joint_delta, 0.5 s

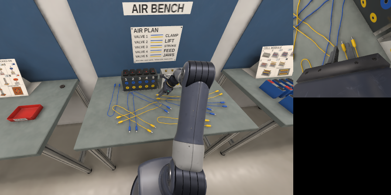R joints 15 50 68 34 66 -105, 614 -28 61, 12 49 -86, 97 -26 -1, 26. Torso joints 480. Base. Camera 22 144 657, 69 -8 -72, -11 -99 0

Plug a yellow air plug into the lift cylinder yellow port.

R501509493500499494500 B500500500
